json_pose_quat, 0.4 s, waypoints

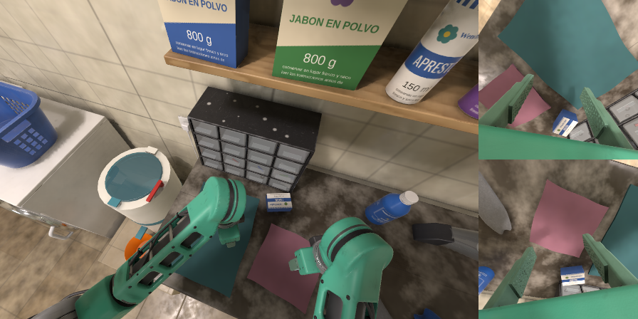R 406 -68 167, 0 0 -100, -73 68 0, 80. L 340 159 142, 0 0 -100, 61 80 0, 81. Base. Camera 253 44 752, 41 34 -85, 64 -77 0
{"right": {"position": [0.406, -0.068, 0.167], "rotation": [0.001, 0.399, -0.917, -0.001], "gripper": 0.080}, "left": {"position": [0.340, 0.159, 0.142], "rotation": [0.002, -0.320, -0.947, -0.002], "gripper": 0.081}, "base": [0.000, 0.000, 0.000]}

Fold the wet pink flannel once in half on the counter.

{"right": {"position": [0.408, -0.084, 0.132], "rotation": [0.002, 0.532, -0.847, -0.001], "gripper": 0.075}, "left": {"position": [0.354, 0.119, 0.115], "rotation": [-0.001, -0.434, -0.901, 0.000], "gripper": 0.075}}
